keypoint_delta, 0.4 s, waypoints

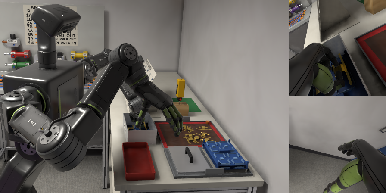R 56 390 868, 0 100 0, 97 0 -24, 96, tips 15 -12 123, 21 106 124, 4 106 125, -13 107 122, -28 104 102. L 20 733 1619, 19 97 15, 17 11 -98, 4, tips 18 -32 106, 18 -59 108, 7 -44 68, -10 -41 61, -22 -40 55. Base. Camera 754, 2 33 94, 100 -5 0

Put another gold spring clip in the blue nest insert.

R500500500t500500500 L514502502467504498468505489t501500500i500502499m500500500r500499499l500500500 B500500500
